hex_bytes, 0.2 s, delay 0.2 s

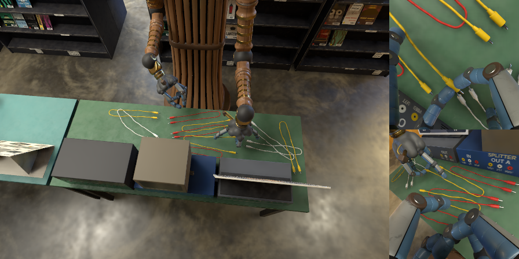R -103 1108 659, 57 50 -65, -61 79 6, 27, tips 0 -22 178, -26 0 114, 0 25 179, -34 0 132. L 203 1217 503, 0 100 0, 1 0 100, 6, tips 0 12 161, 118 0 177, 0 -13 161, -116 0 177. Base. Camera 2061, -2 91 41, 100 3 0

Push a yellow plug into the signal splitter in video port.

800800800800800800DBD8008008008008008008008008008008008008028007F8800800800FFF800800800800800800800800800800800800800800800
